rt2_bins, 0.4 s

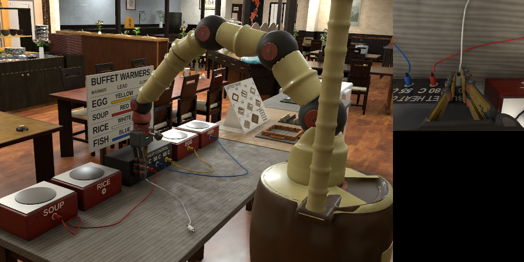R 716 -47 54, -1 -1 -100, -8 100 0, 12. Base. Camera -246 1110 674, 51 -81 -28, -84 -54 4

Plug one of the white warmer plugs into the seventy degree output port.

0 126 128 128 128 128 128 254 128 128 128
